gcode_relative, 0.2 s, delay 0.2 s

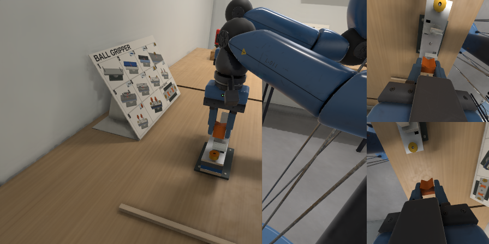R 341 -210 171, 1 0 -100, 100 -1 1, 33. L 319 6 136, 0 0 -100, -100 1 0, 33. Base. Camera 292 459 426, 23 -82 -52, -95 -30 6

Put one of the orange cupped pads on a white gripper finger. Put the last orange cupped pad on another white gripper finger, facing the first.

T1 G91 G1 X0.0 Y0.0 Z0.0 A0.0 B0.0 C0.0 S0.0
T2 G91 G1 X-0.7 Y0.0 Z-4.1 A0.0 B0.0 C0.0 S0.2
